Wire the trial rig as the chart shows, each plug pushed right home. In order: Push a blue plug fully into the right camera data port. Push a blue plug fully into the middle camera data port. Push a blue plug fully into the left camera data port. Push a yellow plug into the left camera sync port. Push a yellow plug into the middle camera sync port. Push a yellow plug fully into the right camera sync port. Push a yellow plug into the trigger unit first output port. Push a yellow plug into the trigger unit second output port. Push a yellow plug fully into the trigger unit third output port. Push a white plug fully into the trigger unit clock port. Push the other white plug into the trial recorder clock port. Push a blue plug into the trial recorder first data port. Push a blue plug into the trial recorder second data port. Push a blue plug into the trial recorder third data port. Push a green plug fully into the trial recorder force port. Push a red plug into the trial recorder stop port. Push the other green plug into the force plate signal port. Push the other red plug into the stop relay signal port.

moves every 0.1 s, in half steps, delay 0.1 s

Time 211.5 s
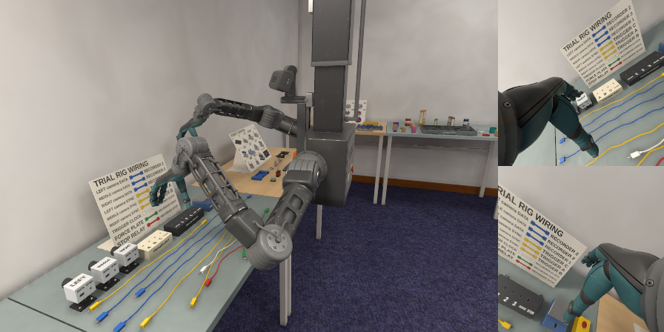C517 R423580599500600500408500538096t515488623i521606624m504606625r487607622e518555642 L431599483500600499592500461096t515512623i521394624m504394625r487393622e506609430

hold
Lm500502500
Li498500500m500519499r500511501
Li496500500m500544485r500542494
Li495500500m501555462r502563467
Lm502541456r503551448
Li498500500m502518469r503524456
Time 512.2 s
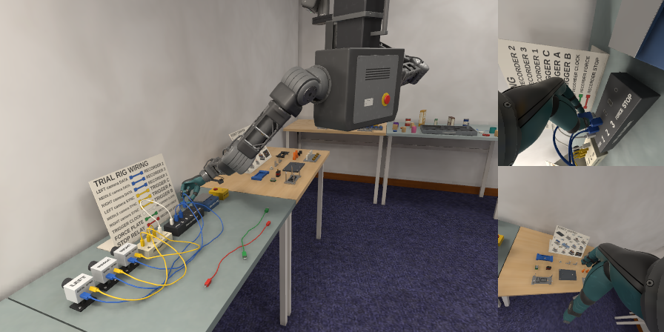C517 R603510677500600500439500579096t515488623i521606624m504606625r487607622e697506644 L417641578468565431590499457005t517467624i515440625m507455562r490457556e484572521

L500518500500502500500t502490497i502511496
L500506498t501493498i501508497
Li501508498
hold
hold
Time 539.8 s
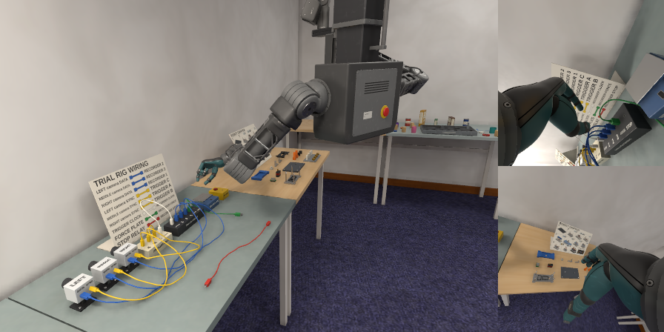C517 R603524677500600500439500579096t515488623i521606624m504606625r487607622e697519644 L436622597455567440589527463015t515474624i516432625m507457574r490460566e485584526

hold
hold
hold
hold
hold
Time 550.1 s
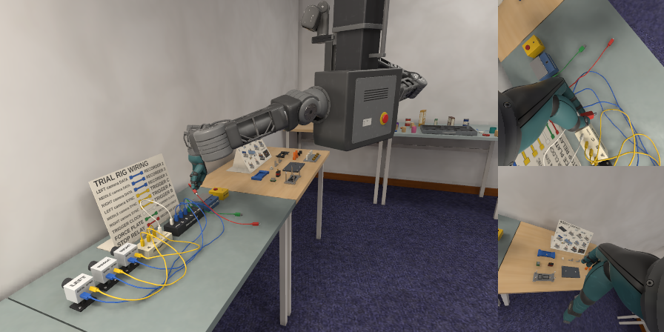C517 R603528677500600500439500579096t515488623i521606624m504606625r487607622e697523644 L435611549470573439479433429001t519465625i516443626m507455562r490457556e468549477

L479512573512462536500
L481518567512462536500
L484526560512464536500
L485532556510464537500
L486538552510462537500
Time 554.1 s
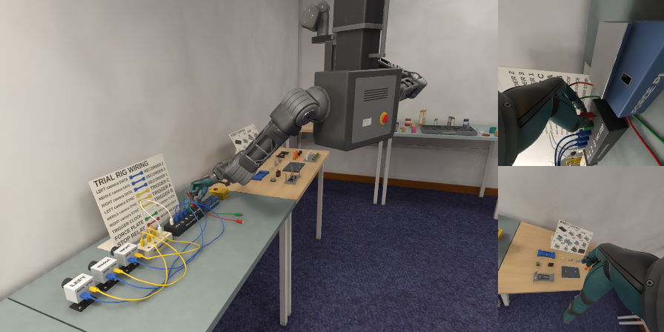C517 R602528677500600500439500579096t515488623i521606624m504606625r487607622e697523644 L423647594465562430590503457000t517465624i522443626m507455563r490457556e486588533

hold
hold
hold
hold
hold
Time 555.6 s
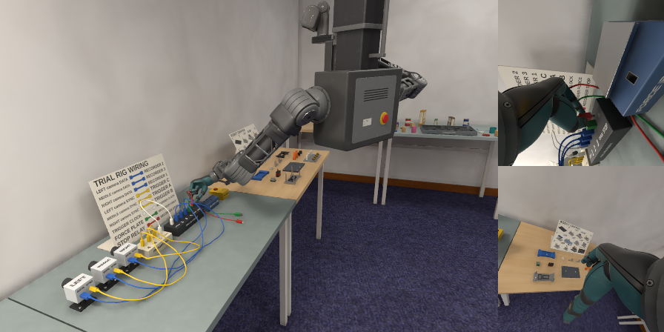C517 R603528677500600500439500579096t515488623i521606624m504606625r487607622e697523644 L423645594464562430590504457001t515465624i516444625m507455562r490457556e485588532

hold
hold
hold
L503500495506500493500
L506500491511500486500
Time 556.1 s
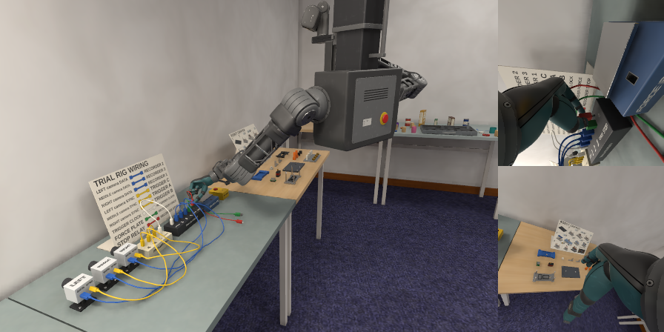C517 R603528677500600500439500579096t515488623i521606624m504606625r487607622e697523644 L423645594464562430590504457002t514466624i516443626m507455562r490457556e485588532

L504504491509500488500
L501508496
L502512500
L500510500
hold
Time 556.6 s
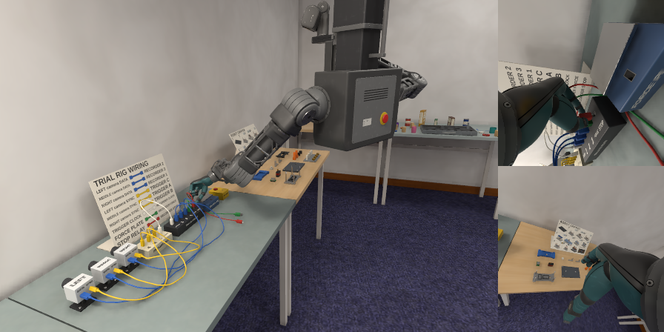C517 R603528677500600500439500579096t515488623i521606624m504606625r487607622e697523644 L424647593469568433590500457002t514466624i516443626m507455562r490457556e485588529

L500504500
Lt502489497i501512496m500500501
Lt502490498i501511497
L500502498t503488497i502513496
Lt503486496i502515495
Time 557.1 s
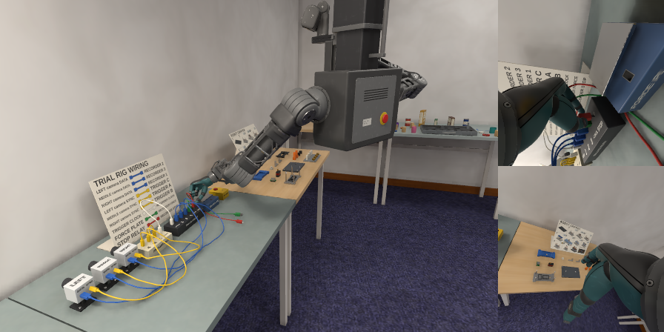C517 R602528677500600500439500579096t515488623i521606624m504606625r487607622e697523644 L424647593469568434590500457002t513465624i516442626m507455563r490457556e485588529

Lt504484495i503516494
Lt504482494i503518493
Lt504481493i504520492
L500500498
L500494500
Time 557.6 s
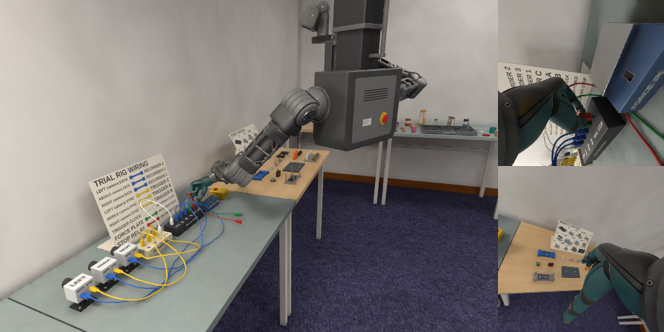C517 R602528677500600500439500579096t515488623i521606624m504606625r487607622e697523644 L424647593469568434590500457000t513464624i520443626m507455563r490457556e485588529

L500492500t505485495i496516492m500500499
L500492502t507492498i493510495
Lt510493499i495509496
Li500509497
Lt505490497
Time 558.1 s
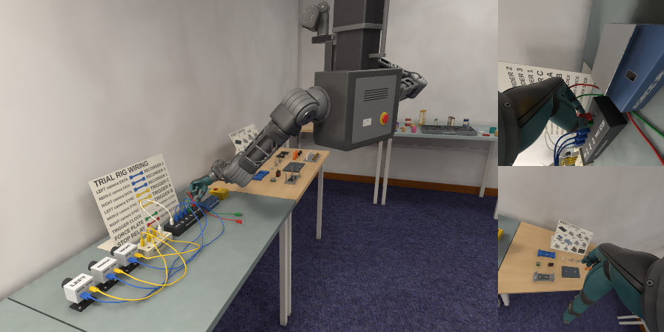C517 R603528677500600500439500579096t515488623i521606624m504606625r487607622e697523644 L424646593469568433590500457002t515466625i516443625m507455562r490457556e485588529

Lt499490497
hold
hold
hold
hold
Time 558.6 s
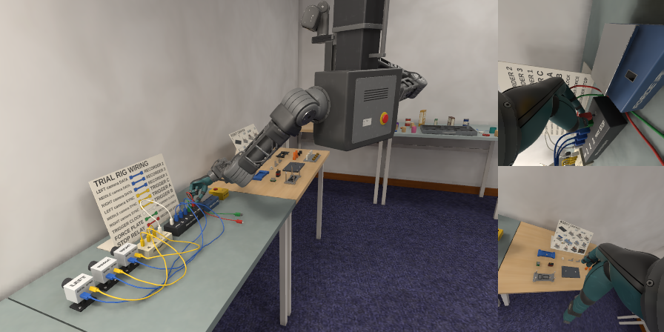C517 R603528677500600500439500579096t515488623i521606624m504606625r487607622e697523644 L424646593469568433590500457002t514466624i516442626m507455562r490457556e485588529

L500502502490500500500
L499502506482500500500
L500502510478500499500
L500504508480500499500
L500506502485500501500
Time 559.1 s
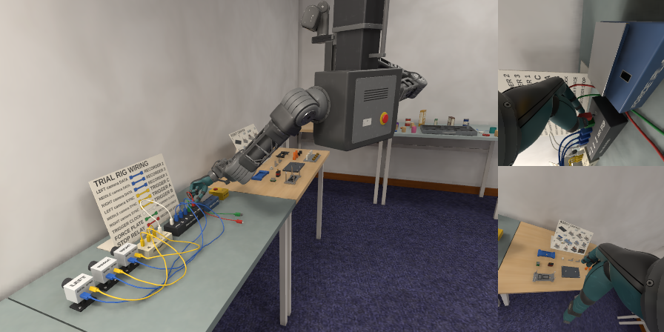C517 R603528677500600500439500579096t515488623i521606624m504606625r487607622e697523644 L424646594469559426590494458002t514466624i516442626m507455562r490457556e485587534

L500508500494500501500
L500510500
L500510500
hold
L500506498t503490497i502511496m499500501
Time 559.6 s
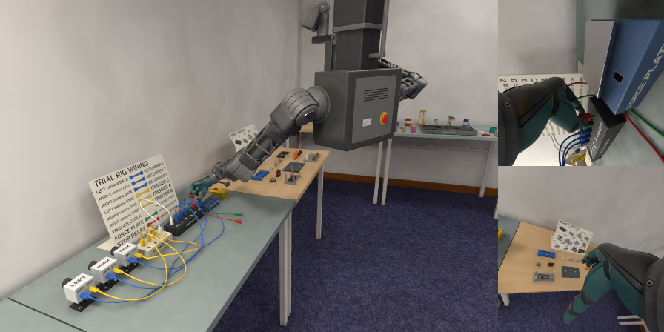C517 R602528677500600500439500579096t515488623i521606624m504606625r487607622e697523644 L424647594469556423590493458002t513465624i516442626m507455562r490457556e487587539

Lt504488497i502513496
Lt504486496i502515495
Lt505484495i503517494
Lt505483494i503518493
Lt506481493i504520491
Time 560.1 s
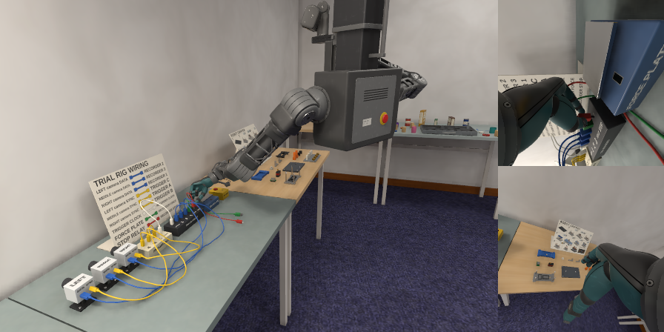C517 R602528677500600500439500579096t515488623i521606624m504606625r487607622e697523644 L424648594469556423590493458001t513465624i516443626m506455563r490457556e487587539

hold
Li502520492
Lt505482494
Lt505488496i496513495m500500499
Lt506492498i501510496
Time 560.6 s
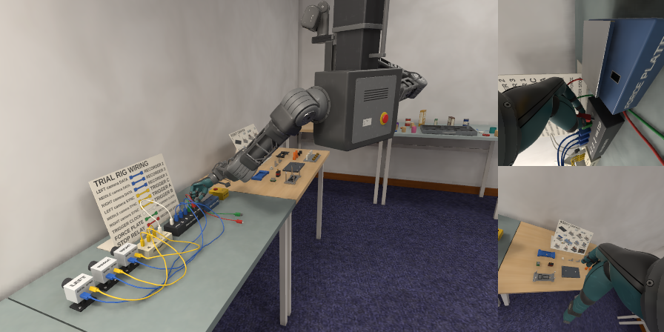C517 R603528677500600500439500579096t515488623i521606624m504606625r487607622e697523644 L424648594469556423590493458000t510464624i516443626m506455563r490457556e487587539

Li502510497
Lt505491498
hold
hold
L500494502
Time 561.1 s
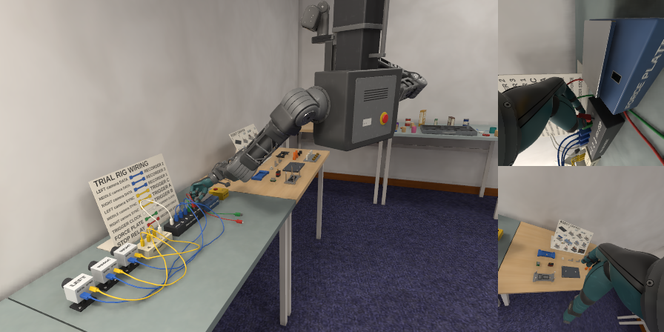C517 R603528677500600500439500579096t515488623i521606624m504606625r487607622e697523644 L424648594469556423590493458001t511465624i517443626m506455562r490457556e487587539

L498486502
hold
L498494502
hold
hold
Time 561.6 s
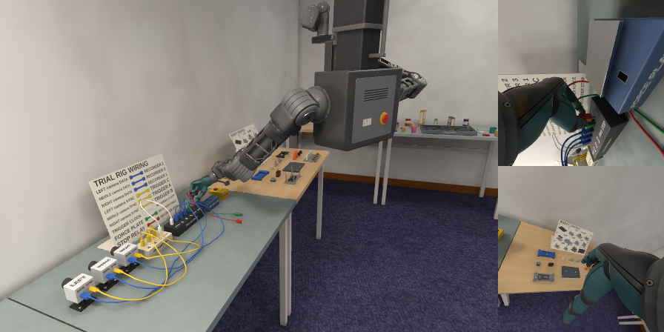C517 R603528677500600500439500579096t515488623i521606624m504606625r487607622e697523644 L423646594469556423591493458002t512466624i517443626m506455562r490457556e486587538

Lt502490497m500500501
hold
hold
L500498498509500506500
L501496496518500512500
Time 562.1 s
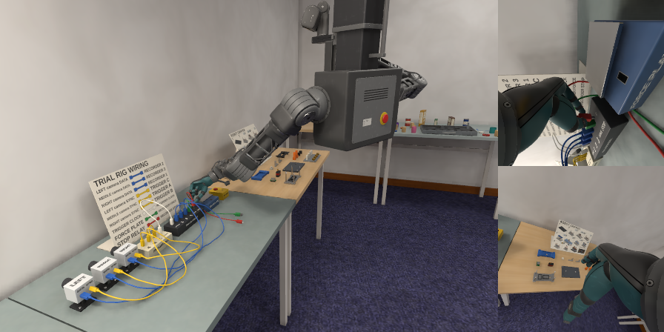C517 R603528677500600500439500579096t515488623i521606624m504606625r487607622e697523644 L423646594469556423591493458001t512465624i517443626m506455563r490457556e486587539

L501496494523500516500
L503496497523500516500
L503496497523500516500e493506466
L501496496519500515500
L500498498512500509500
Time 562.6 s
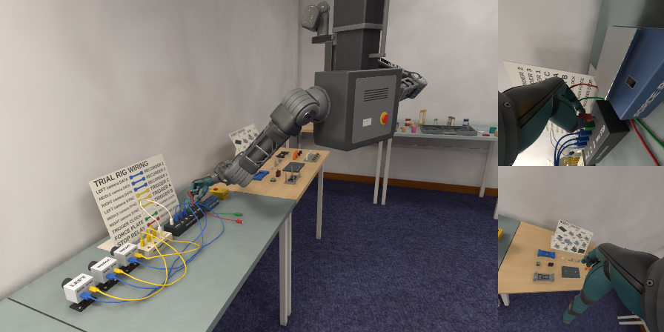C517 R603528677500600500439500579096t515488623i521606624m504606625r487607622e697523644 L424645594461566436590513458001t512465624i517443626m506455563r490457556e485589530

L500500500t501490497
hold
hold
hold
hold
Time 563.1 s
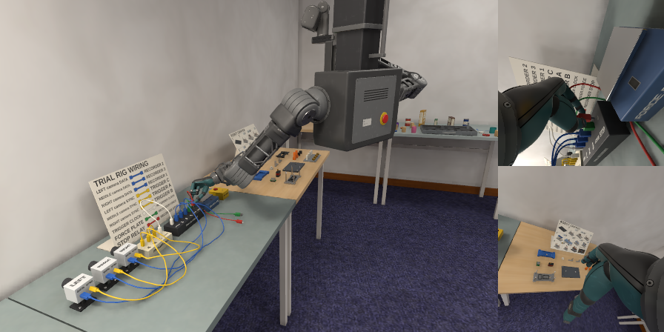C517 R603528677500600500439500579096t515488623i521606624m504606625r487607622e697523644 L424645594459567438590517459001t510465624i517443626m506455563r490457556e485589528

L504502501503500507500
L506504499505500513500
L506510499506500512500
L502510498
L498510500
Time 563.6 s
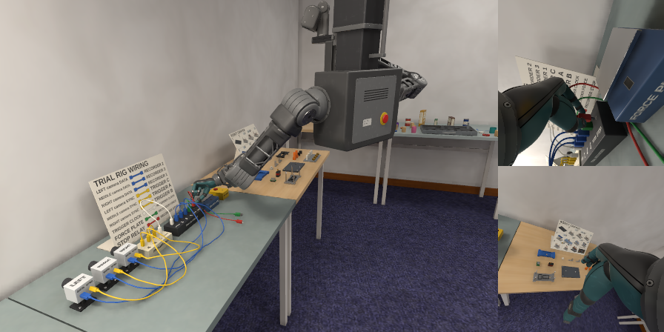C517 R603528677500600500439500579096t515488623i521606624m504606625r487607622e697523644 L425647594455566440588524460001t510465624i517443626m506455563r490457556e486590528

L498510500
hold
Lt503490497i501511496
L502504498t504488496i501513495
Lt504486496i502515494
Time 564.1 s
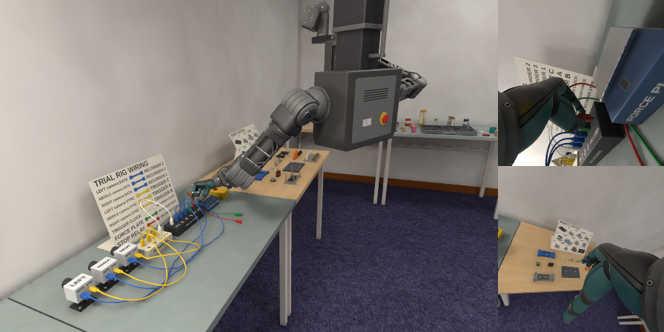C517 R602528677500600500439500579096t515488623i521606624m504606625r487607622e697523644 L424648594455566440588524460001t510465624i516443626m506455563r490457556e487590528

Lt505484495i503516494
Lt505483495i503518493
Lt505481494i503520492
hold
hold
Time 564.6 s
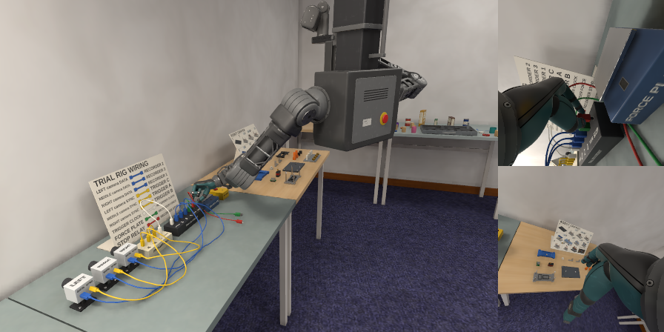C517 R603528677500600500439500579096t515488623i521606624m504606625r487607622e697523644 L424648594455566440588524460000t509464624i516443626m506455563r490457556e487590528

L501504496504500501500t507471487i506530485r500500501
L503504497506500501500t510461479i509540475
L503508495506500501500t510460478i509540474
L506512493i509541473
L506514493t512462479r500500499
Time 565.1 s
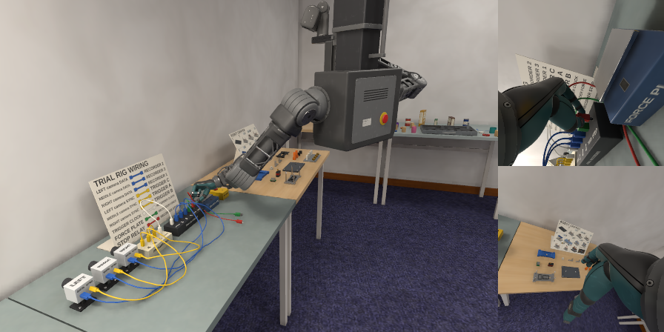C517 R602528677500600500439500579096t515488623i521606624m504606625r487607622e697523644 L424648594454568443588527460000t507461623i516443626m506455563r490457557e487591527

L508516492
L508518492
L509518490
L509518490t515466481
L509520488
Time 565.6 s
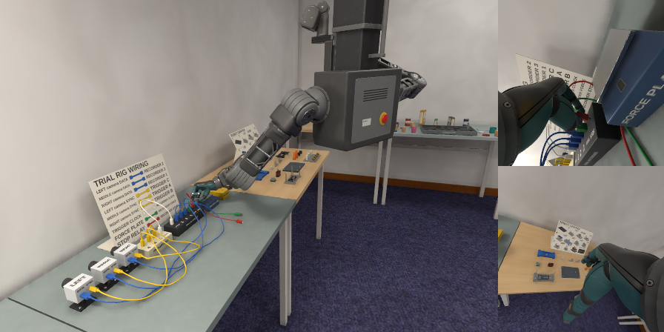C517 R602528677500600500439500579096t515488623i521606624m504606625r487607622e697523644 L424649594453568444588528460000t505458621i516441626m506455563r490457556e487591527

L509520488
L509520488
Lt517469483
hold
hold
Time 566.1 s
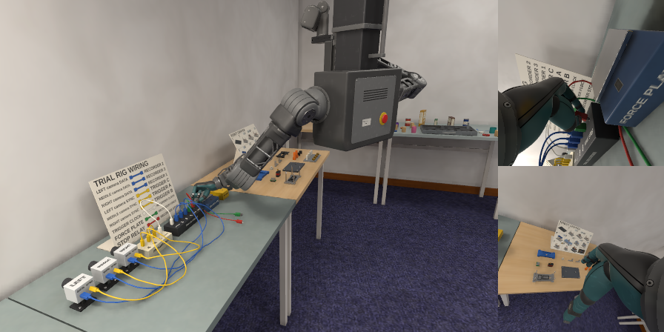C517 R602528677500600500439500579096t515488623i521606624m504606625r487607622e697523644 L424650595453568444587528460000t504457621i516441626m506455563r490457556e488591527

hold
Lt519469483
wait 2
L512520484
L514522483
L512526482t520469483i509544473
L512530482
Lt515469482
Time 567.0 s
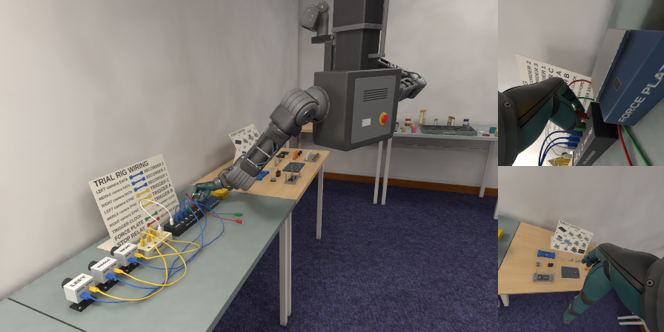C517 R602528677500600500439500579096t515488623i521606624m504606625r487607622e697523644 L425650594452568444587528460000t505455620i516439627m506455563r490457556e488592527

hold
hold
Lt517474485i509547472
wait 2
L506514485t516480491i507542478m500500499
L503508486t516484494i506538482
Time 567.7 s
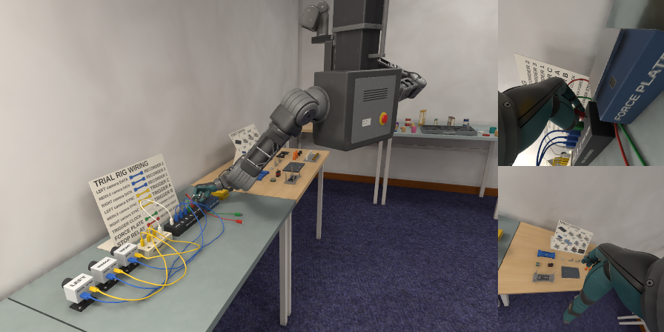C517 R602528677500600500439500579096t515488623i521606624m504606625r487607622e697523644 L425651594452568444587528460000t502451618i516437627m506455563r490457556e488592527

L503502488498500498500t515487495i505535484
L500498490t515488496i504532487
L500496492500500500500t515487495i504528488
L499494496t514486496i503526490
Lt513485495i503523491
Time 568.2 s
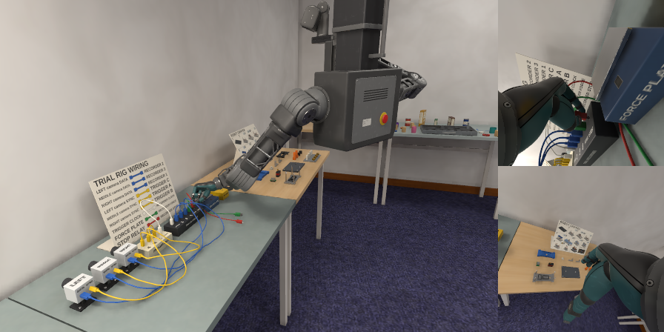C517 R602528677500600500439500579096t515488623i521606624m504606625r487607622e697523644 L425650594452568444587528460000t504458621i517441627m506455562r490457556e487591526

Li503521492
L498500498t512485496i503517494
Lt511492498i502511496
Lt511493499i502510497
Lt509491498
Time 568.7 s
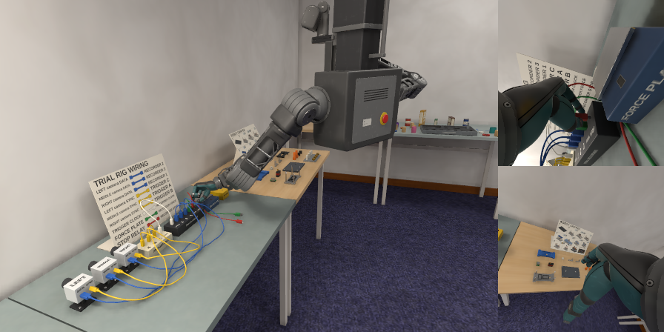C517 R603528677500600500439500579096t515488623i521606624m504606625r487607622e697523644 L425649594453568444587528460000t505462623i516442626m506455562r490457556e487591526

hold
Lt503490497i501510497
Lt503489497
Lt503491497
Lm500500501
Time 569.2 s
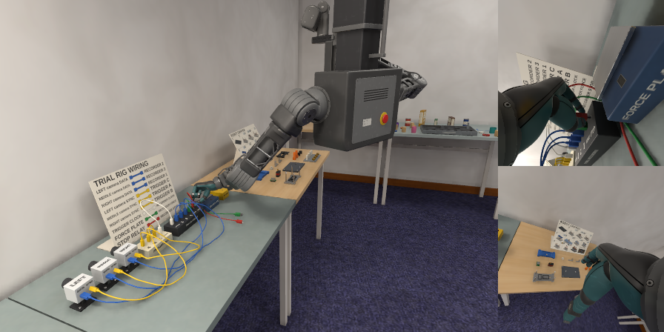C517 R603528677500600500439500579096t515488623i521606624m504606625r487607622e697523644 L425649593453568444587528460000t509463624i516441627m506455562r490457556e487591526

hold
hold
hold
L502502500493500503500
L502504502488500506500
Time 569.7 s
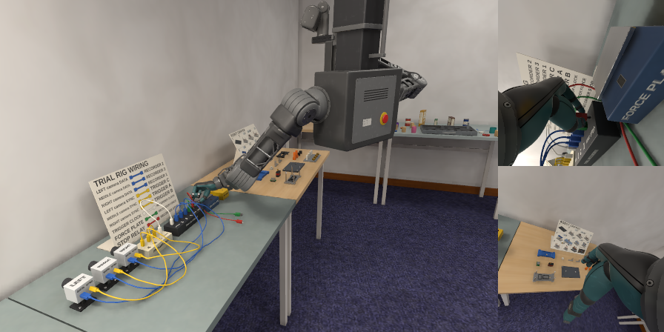C517 R603528677500600500439500579096t515488623i521606624m504606625r487607622e697523644 L425649593452568444587528460000t509463623i516441627m506455563r490457556e487591526

L503504505488500508500
L502502502490500506500
L502504500493500503500
L500504498
L502506498
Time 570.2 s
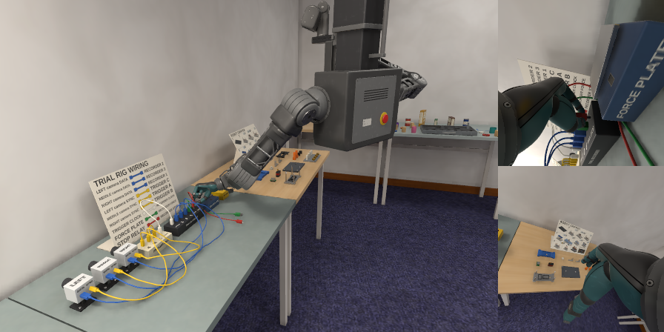C517 R603528677500600500439500579096t515488623i521606624m504606625r487607622e697523644 L425650594450561439586528457000t509463623i516441627m506455563r490457556e488591530

L503508497t503490497i502511496
L503510497t503488496i502513495
L503510497t502486495i502514495
Lt503484495i502516495
Lt503482493i502517494
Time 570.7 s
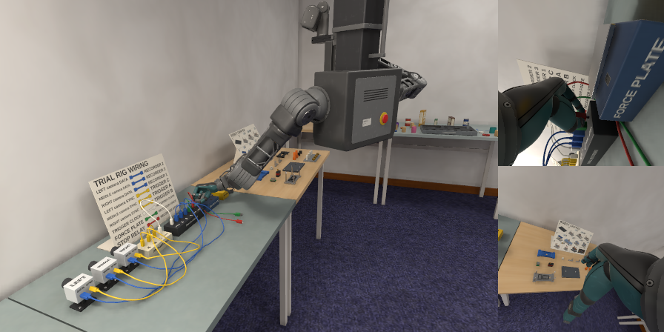C517 R602528677500600500439500579096t515488623i521606624m504606625r487607622e697523644 L425650594449561439586529457000t508461622i516441626m506455563r490457556e489592530

Lt503481493i503520493
Lt503483493
hold
hold
hold
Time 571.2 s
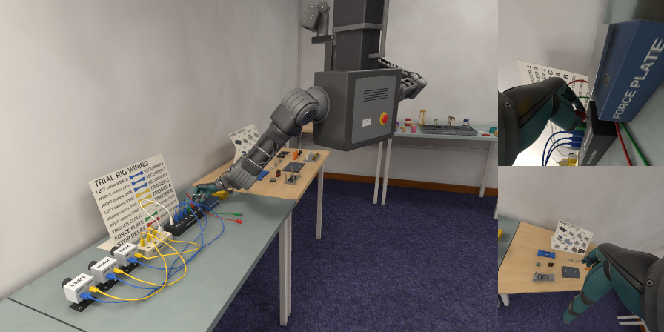C517 R602528677500600500439500579096t515488623i521606624m504606625r487607622e697523644 L425651594449561439586529457000t506458621i518439627m506455563r490457556e489592530

L505504495
L510502494
L512502492
L512504492
L510506492
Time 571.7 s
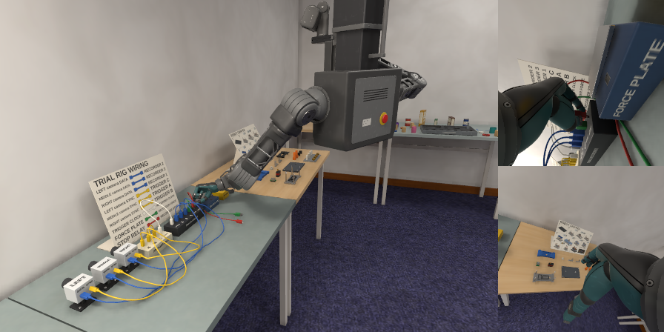C517 R602528677500600500439500579096t515488623i521606624m504606625r487607622e697523644 L426650594449561439586529457000t506457621i518439627m506455563r490457556e489592530

hold
L506508493
L503510495
L503510497
L503508495
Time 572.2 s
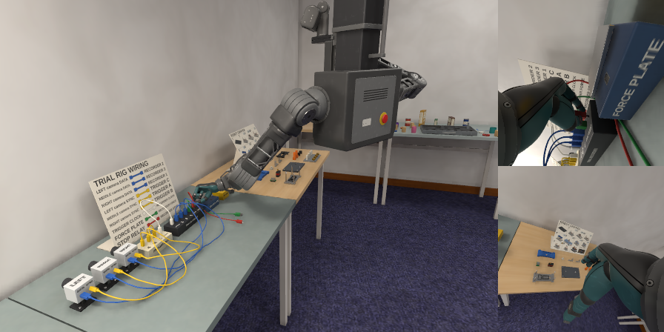C517 R602528677500600500439500579096t515488623i521606624m504606625r487607622e697523644 L426650594449561439586529457000t506456621i518438627m506455563r490457556e489592530

L503508495
hold
hold
hold
hold
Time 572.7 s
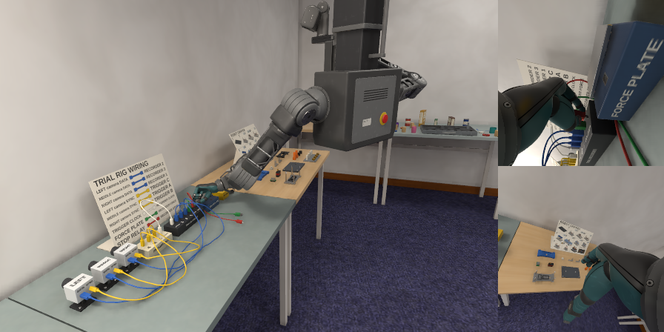C517 R602528677500600500439500579096t515488623i521606624m504606625r487607622e697523644 L425651594449561439586529457000t504455620i518439627m506455563r490457556e489592530

hold
hold
hold
hold
hold
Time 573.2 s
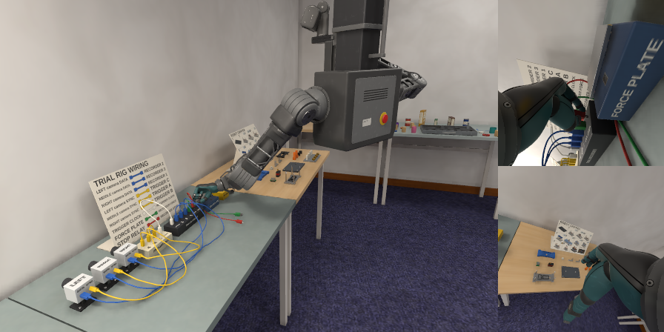C517 R602528677500600500439500579096t515488623i521606624m504606625r487607622e697523644 L425651594449561439586529457000t504455620i518439627m506455563r490457556e489592530

hold
hold
hold
hold
hold
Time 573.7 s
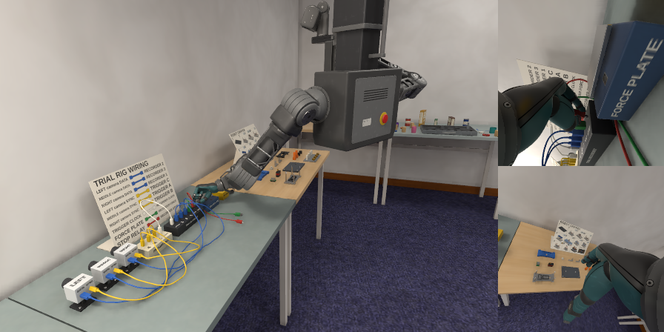C517 R602528677500600500439500579096t515488623i521606624m504606625r487607622e697523644 L425651594449561439586529457000t504454620i518440627m506455563r490457556e489592530

hold
L507486497
L510466500
L517450508507498495500t508489496e484490482
L521444515516496493500t516497501i500514494m500500499e484490482
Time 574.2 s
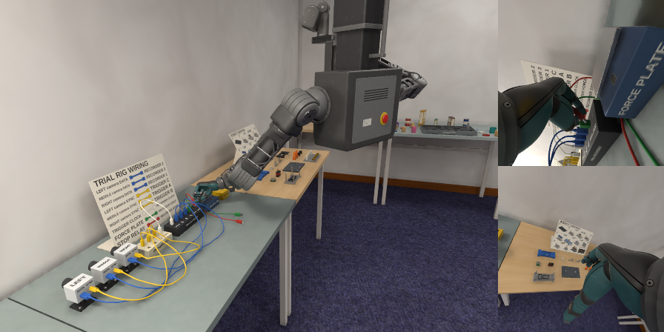C517 R603528677500600500439500579096t515488623i521606624m504606625r487607622e697523644 L427647594450561439586528458000t499453618i519446626m506455563r490457556e488592529

L525450518525494489500t517502504i499507498
L528464513530492484500t516500503i499507497
L526472510535492483500i500507498
L524474510537492484500
L525480508537492484500t508489498i501509497m500500501
